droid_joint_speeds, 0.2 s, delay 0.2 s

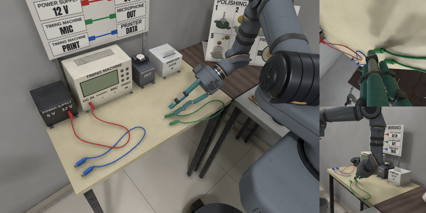R joints -2 42 70 111 -103 -64 106, 496 39 43, 14 81 -57, -10 -56 -82, 24. Torso joints 842. Camera 138 429 633, 50 -44 -75, -59 -80 7

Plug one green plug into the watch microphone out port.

[-0.01, -0.05, 0.10, -0.08, 0.03, 0.03, 0.01, 0.81, 0.000]
